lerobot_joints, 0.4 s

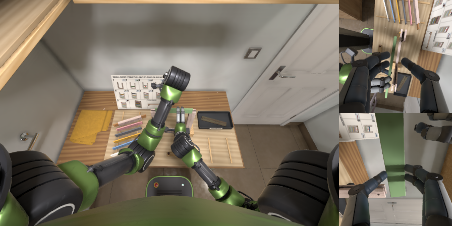R joints -43 -21 124 -32 -70 46, 479 -57 387, 100 -1 -7, 7 0 100, 34, tips 0 -25 144, 12 26 146, -12 26 146. L joints -34 22 113 -30 -107 -164, 501 22 449, -9 21 -97, 100 5 -8, 24, tips 0 21 145, 12 -20 146, -12 -20 147. Torso joints 834. Base. Head 0 60. Camera 99 -1 1042, 49 0 -87, 0 -100 0
{"right_j1.pos": -43.1, "right_j2.pos": -20.6, "right_j3.pos": 123.9, "right_j4.pos": -32.4, "right_j5.pos": -69.7, "right_j6.pos": 45.9, "right_grip.pos": 27, "right_thumb_x.pos": 0.0, "right_thumb_y.pos": -25.3, "right_thumb_z.pos": 144.2, "right_index_x.pos": 11.5, "right_index_y.pos": 25.7, "right_index_z.pos": 146.3, "right_middle_x.pos": -11.5, "right_middle_y.pos": 25.6, "right_middle_z.pos": 145.9, "left_j1.pos": -34.0, "left_j2.pos": 21.6, "left_j3.pos": 112.7, "left_j4.pos": -30.5, "left_j5.pos": -107.2, "left_j6.pos": -164.1, "left_grip.pos": 19, "left_thumb_x.pos": 0.0, "left_thumb_y.pos": 21.2, "left_thumb_z.pos": 145.1, "left_index_x.pos": 11.5, "left_index_y.pos": -19.7, "left_index_z.pos": 146.3, "left_middle_x.pos": -11.5, "left_middle_y.pos": -19.7, "left_middle_z.pos": 146.7, "t1.pos": 833.5, "forward.pos": 0.0, "left.pos": 0.0, "turn_left.pos": 0.0, "pan.pos": 0.0, "tilt.pos": 60.3}

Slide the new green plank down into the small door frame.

{"right_j1.pos": -40.8, "right_j2.pos": -19.0, "right_j3.pos": 119.6, "right_j4.pos": -35.6, "right_j5.pos": -62.2, "right_j6.pos": 46.8, "right_grip.pos": 15, "right_thumb_x.pos": 0.0, "right_thumb_y.pos": -7.2, "right_thumb_z.pos": 138.2, "right_index_x.pos": 11.5, "right_index_y.pos": 9.8, "right_index_z.pos": 141.5, "right_middle_x.pos": -11.5, "right_middle_y.pos": 8.9, "right_middle_z.pos": 140.4, "left_j1.pos": -35.9, "left_j2.pos": 24.1, "left_j3.pos": 108.8, "left_j4.pos": -29.2, "left_j5.pos": -104.9, "left_j6.pos": -164.0, "left_grip.pos": 19, "left_thumb_x.pos": 0.0, "left_thumb_y.pos": 21.2, "left_thumb_z.pos": 145.0, "left_index_x.pos": 11.5, "left_index_y.pos": -19.8, "left_index_z.pos": 146.2, "left_middle_x.pos": -11.5, "left_middle_y.pos": -19.8, "left_middle_z.pos": 146.7, "t1.pos": 833.6, "forward.pos": 0.1, "left.pos": 0.1, "turn_left.pos": 0.0, "pan.pos": 0.1, "tilt.pos": 60.3}
